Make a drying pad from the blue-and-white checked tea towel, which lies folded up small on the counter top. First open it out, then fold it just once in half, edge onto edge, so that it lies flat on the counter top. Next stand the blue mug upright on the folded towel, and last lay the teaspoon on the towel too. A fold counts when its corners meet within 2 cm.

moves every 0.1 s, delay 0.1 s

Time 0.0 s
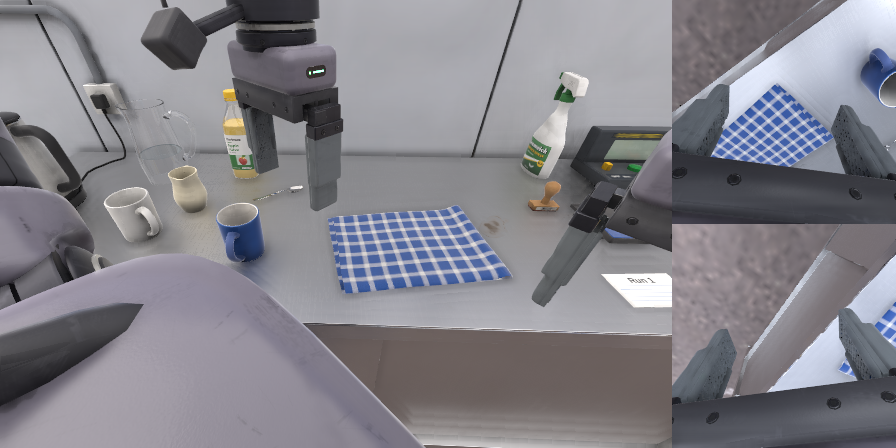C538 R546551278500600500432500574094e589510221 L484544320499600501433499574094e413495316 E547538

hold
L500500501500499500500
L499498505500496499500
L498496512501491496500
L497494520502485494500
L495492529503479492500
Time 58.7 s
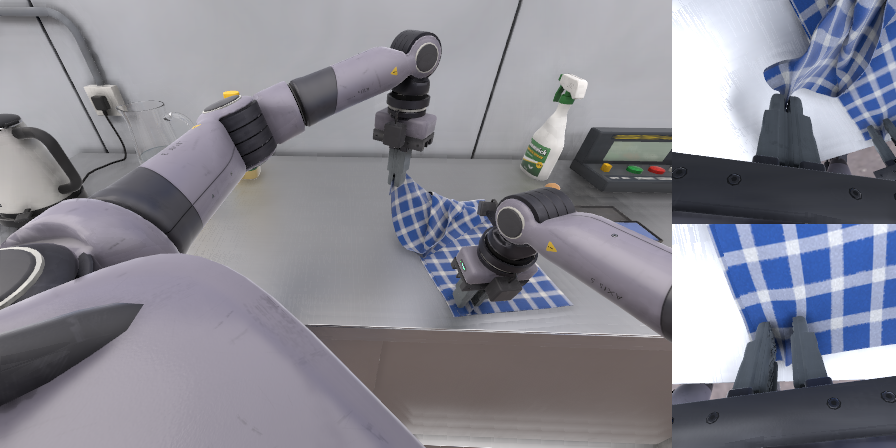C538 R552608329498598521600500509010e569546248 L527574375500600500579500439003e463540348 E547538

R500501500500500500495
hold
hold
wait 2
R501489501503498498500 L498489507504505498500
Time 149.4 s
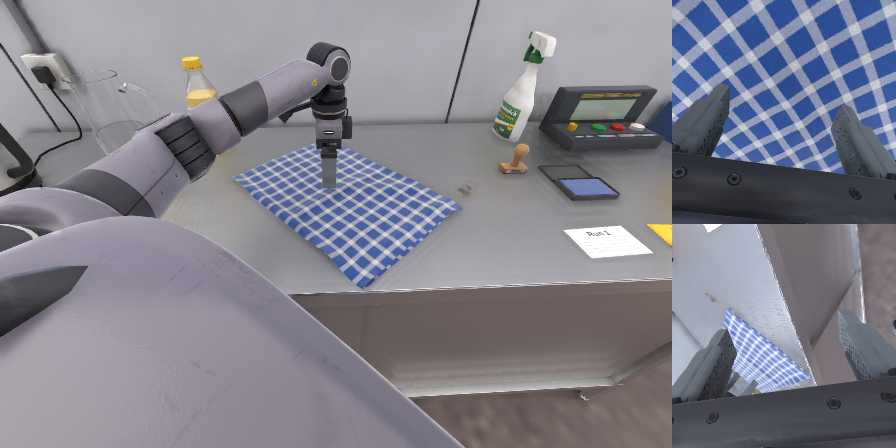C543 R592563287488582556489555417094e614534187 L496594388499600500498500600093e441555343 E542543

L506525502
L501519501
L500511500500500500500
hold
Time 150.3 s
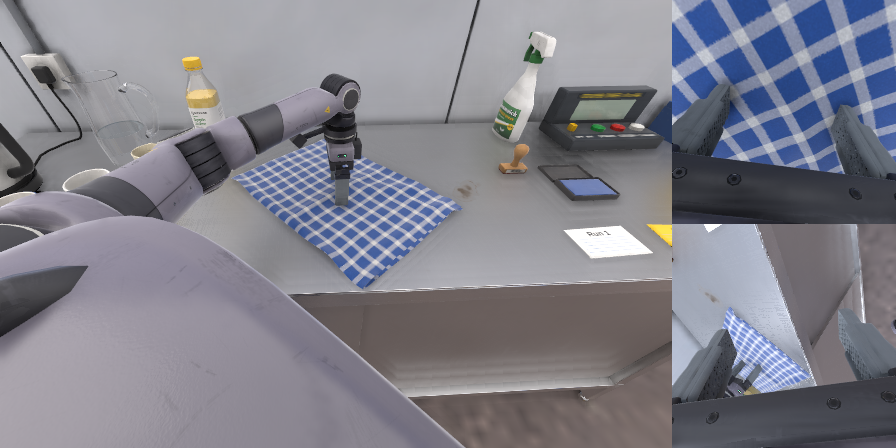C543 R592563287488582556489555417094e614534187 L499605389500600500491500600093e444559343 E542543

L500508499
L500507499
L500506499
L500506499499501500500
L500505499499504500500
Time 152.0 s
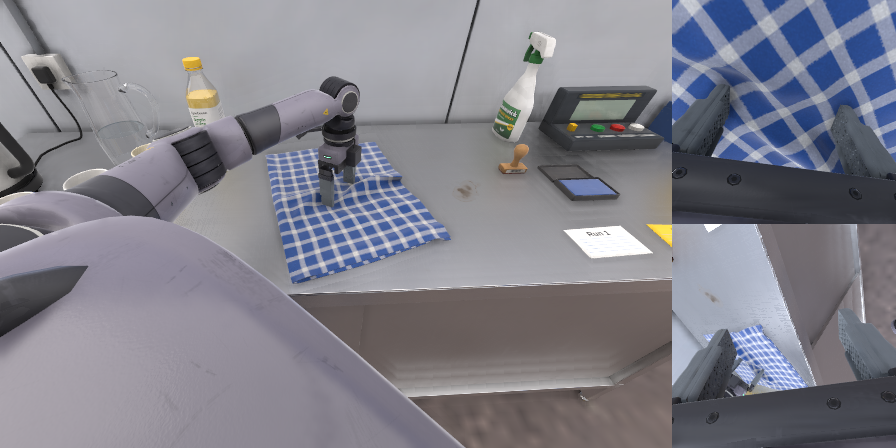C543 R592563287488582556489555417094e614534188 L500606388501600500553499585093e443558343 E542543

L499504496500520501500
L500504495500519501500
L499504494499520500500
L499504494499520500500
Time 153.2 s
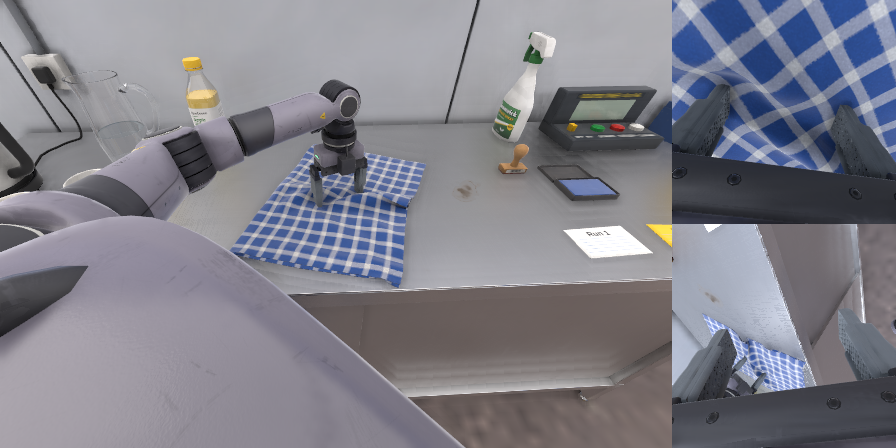C543 R592563287488582556489555417094e614534188 L499606383501600500592499540093e439558343 E542543

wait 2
L503504501500500501500
L509504504499499501500
L517504507499497500500
L523504509499496500500
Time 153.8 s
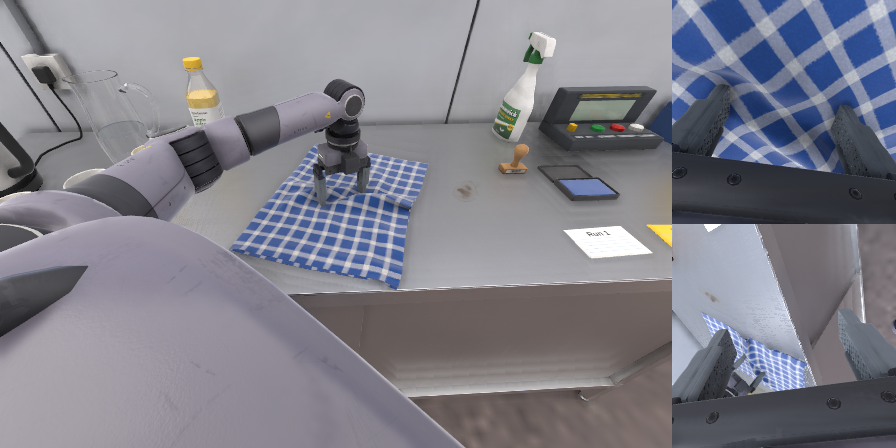C543 R592563287488582556489555417094e614534188 L502606384500600500591500541093e442558343 E542543

L527504510500495501500
L530504511500494501500
L529504511500494501500
L526505509499495501500
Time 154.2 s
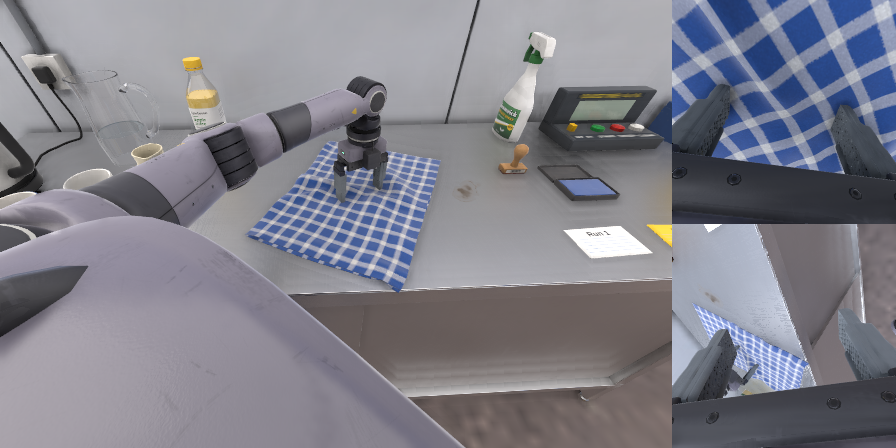C543 R592563287488582556489555417094e614534188 L513605388500600500588500548093e455557343 E542543

L521504507499496501500
L515504505500497501500
L508504503
hold
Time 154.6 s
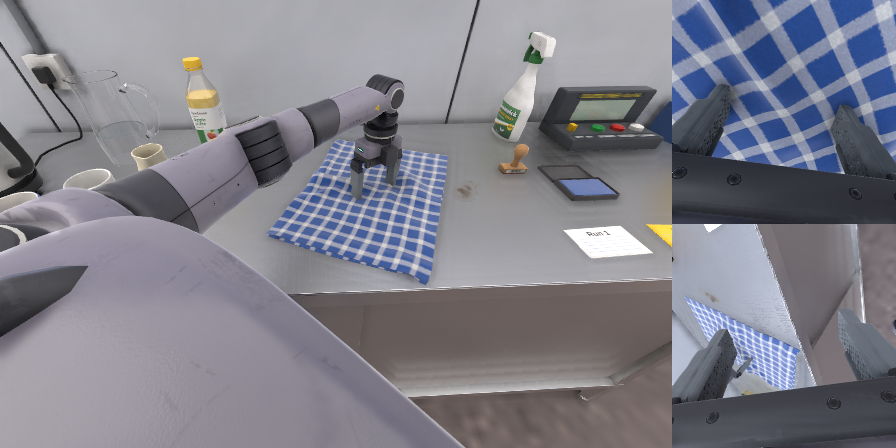C543 R592563287488582556489555417094e614534188 L521605391500600500585500553093e468554341 E542543

L500504500
hold
hold
L500489498
L501479493499499500500
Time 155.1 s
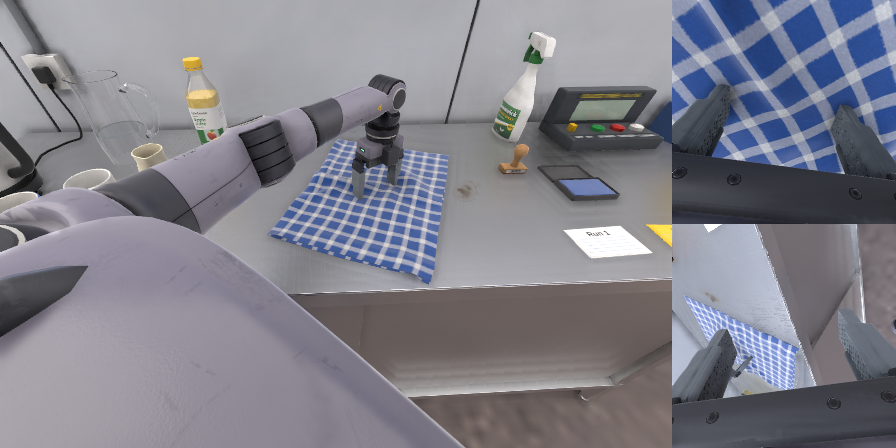C543 R592563287488582556489555417094e614534188 L522605391500600500585500553093e470554341 E542543

L504480478499495500500
L505489461499492501500
L506497452500490501500
L507500452500490500500
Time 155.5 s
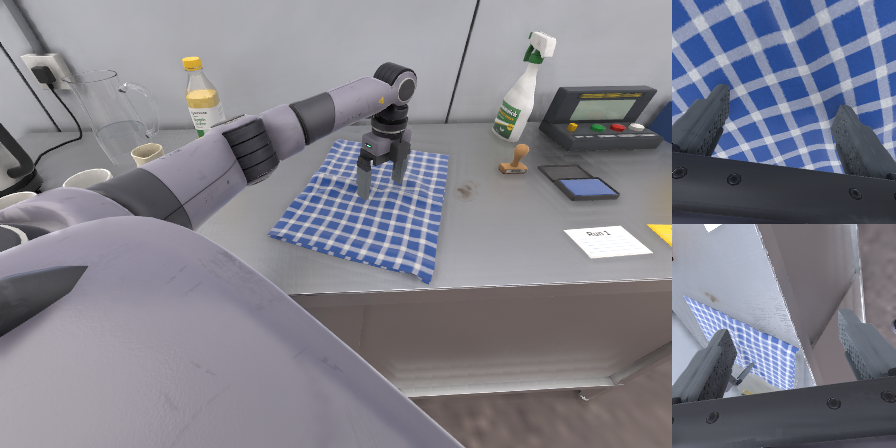C543 R592563287488582556489555417094e614534187 L523598380500600500580500559093e464554342 E542543

L507500450499490500500
L507500452499490500500
L506501457499490500500e495504500
L505503464499492500500e497499501
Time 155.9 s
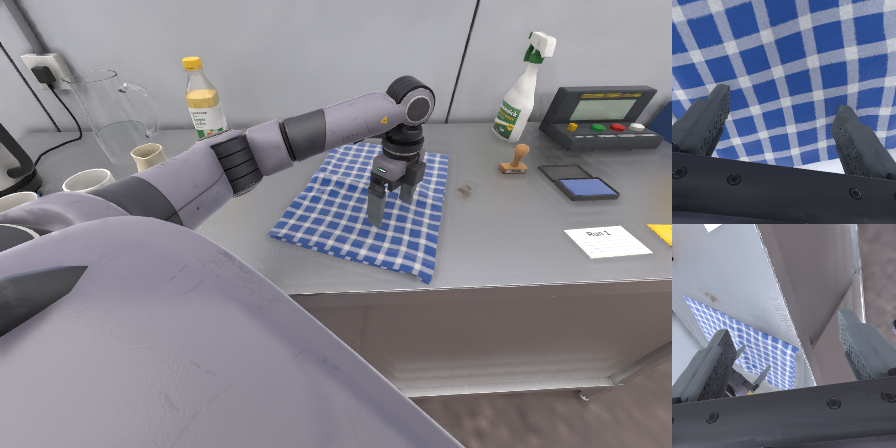C543 R592563287488582556489555417094e614534187 L525598359500600500571500571093e457559342 E542543

L504508473499494500500
L503513481
L501516491499498501500
L501515497
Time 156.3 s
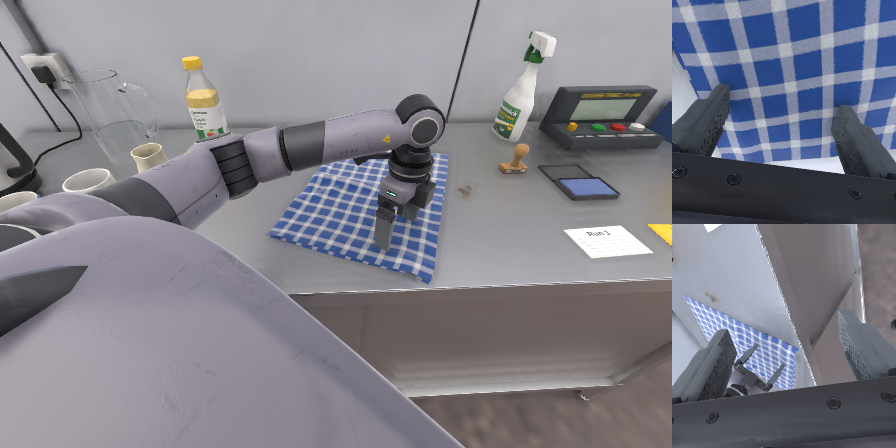C543 R592563287488582556489555417094e614533187 L527602349500600500566500576093e456560342 E542543

L500510499
L500504500
hold
hold
hold
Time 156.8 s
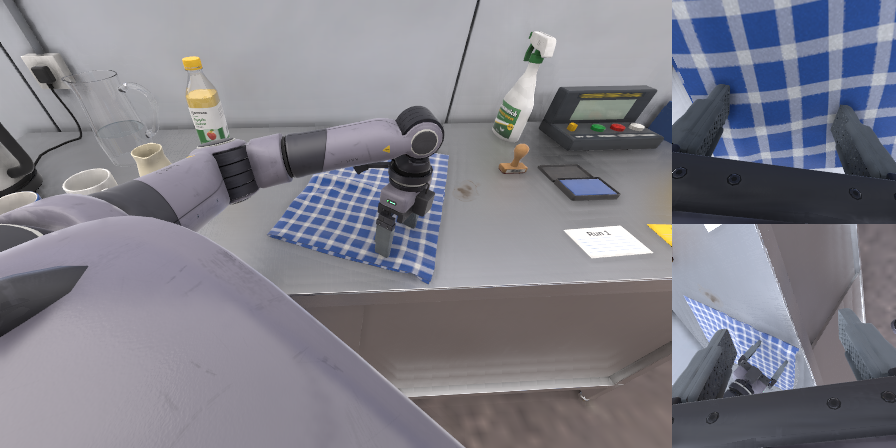C543 R592563287488582556489555417094e614533188 L527605349500600499565501576093e456562342 E542543

hold
L500502500
L500503500
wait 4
L493503500499504500500
L482503499499509500500
L472503499499513500500
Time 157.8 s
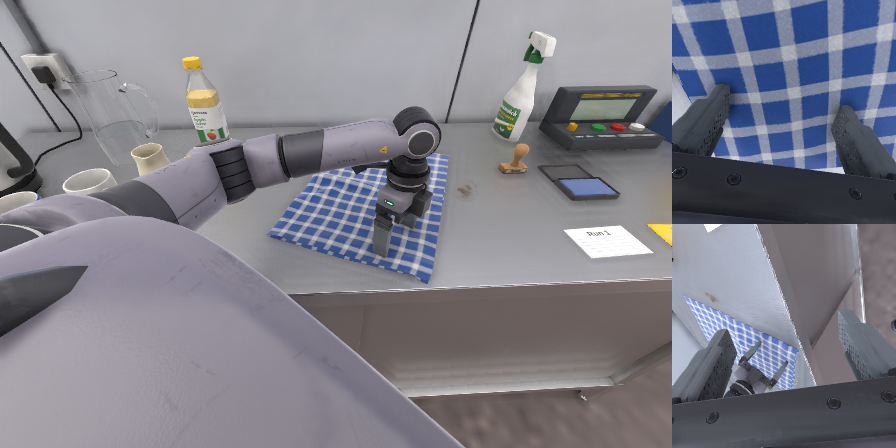C543 R592563287488582556489555417094e614534188 L525605349501600500568500573093e455562342 E542543

L468503498500515501500
L466503498500516501500
L465503498499517501500
L465503498499517501500
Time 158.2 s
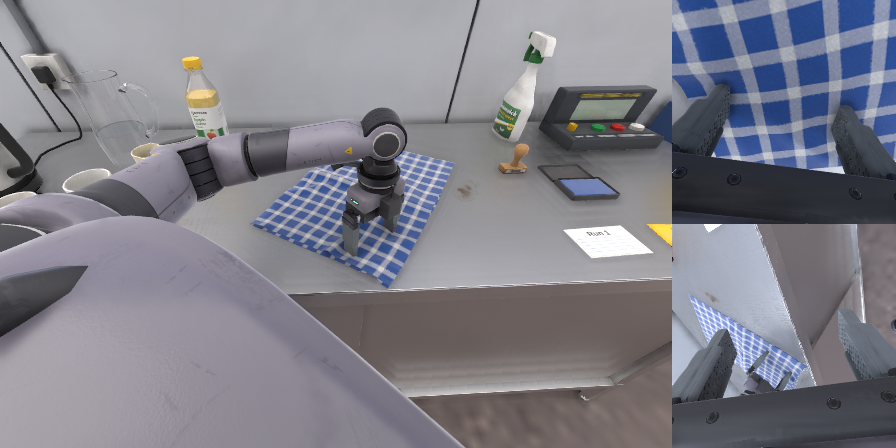C543 R592563287488582556489555417094e614534188 L512606348500600500582499557093e442561342 E542543

L466502498499516501500
L466503497500515501500
L466503497500516500500
L467502496499515501500
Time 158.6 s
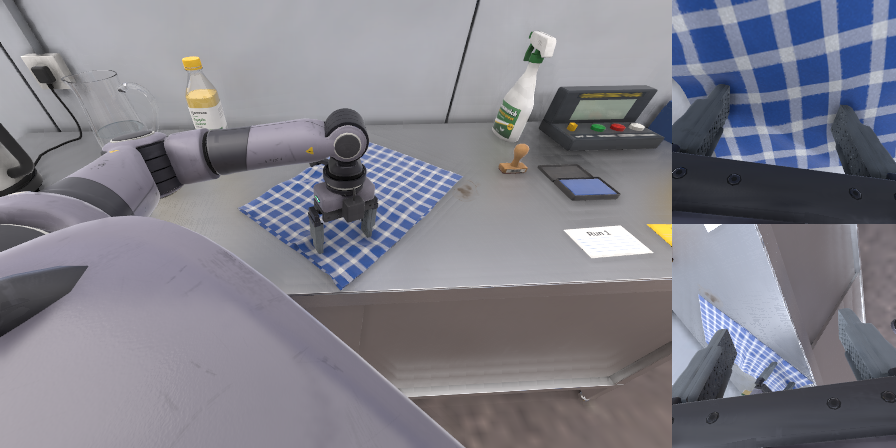C543 R592563287488582556489555417094e614534188 L499606347500600501593500537093e429559340 E542543

L470502497499514501500
L478502498499510500500
L487502499500505500500
L496502499500502501500
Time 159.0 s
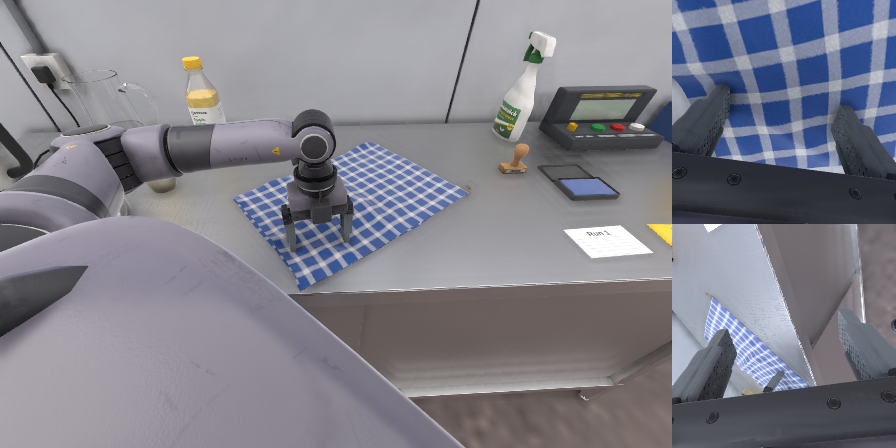C543 R592563287488582556489555417094e614534188 L488606347500600500598500521093e417555337 E542543

hold
hold
hold
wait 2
L495502500500502500500
